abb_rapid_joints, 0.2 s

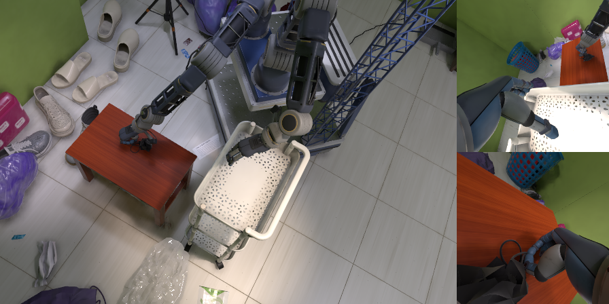R joints -46 88 -27 66 -40 3 92, 780 162 350, 0 0 -100, 100 -3 0, 0, tips 14 30 91, 16 40 92, 6 37 55, -8 35 48. L joints 64 12 -4 115 49 49 -100, 451 482 791, 0 0 -100, -100 0 0, 81, tips 13 10 103, 18 -89 104, 3 -89 105, -11 -90 102. Torso joints 257. Camera 794 878 1842, -25 -35 -90, -95 28 16
T_ROB_R: MoveAbsJ [-46.0,87.6,-26.6,66.1,-39.7,2.7,91.8], vmax, fine, tool0;
T_ROB_R: g_MoveTo 0.0;
T_ROB_R: Set_thumb [14.1,30.4,91.1];
T_ROB_R: Set_index [16.3,40.3,91.5];
T_ROB_R: Set_middle [5.7,37.0,54.5];
T_ROB_R: Set_ring [-8.4,35.5,48.2];
T_ROB_L: MoveAbsJ [64.5,11.7,-4.2,115.3,48.8,49.4,-100.1], vmax, fine, tool0;
T_ROB_L: g_MoveTo 80.6;
T_ROB_L: Set_thumb [12.6,10.3,103.3];
T_ROB_L: Set_index [17.8,-89.0,104.3];
T_ROB_L: Set_middle [3.4,-89.5,105.3];
T_ROB_L: Set_ring [-10.6,-90.1,102.1];
Set_torso [257.3];

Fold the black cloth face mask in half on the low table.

T_ROB_R: MoveAbsJ [-45.2,87.7,-26.1,65.5,-40.1,2.7,91.2], vmax, fine, tool0;
T_ROB_R: Set_thumb [15.5,34.8,89.0];
T_ROB_R: Set_index [17.5,35.8,88.5];
T_ROB_R: Set_middle [5.6,37.0,55.0];
T_ROB_R: Set_ring [-8.4,35.3,48.3];
